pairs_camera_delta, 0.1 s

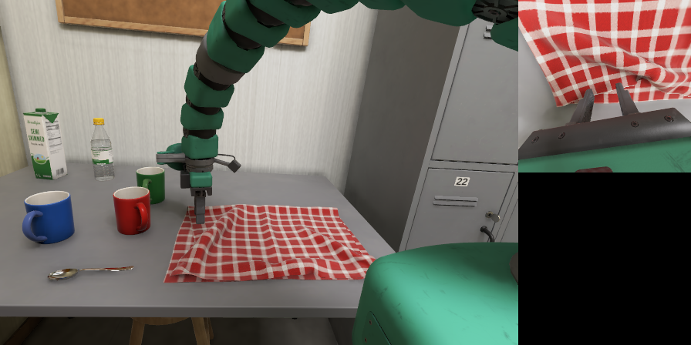R -151 106 679, -7 95 30, 29 31 -91, 40. Camera 362, 8 -95 -31

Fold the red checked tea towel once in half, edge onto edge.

position x=-3 y=+18 z=+10 rotation rx=+0.7 ry=-0.7 rz=-0.1
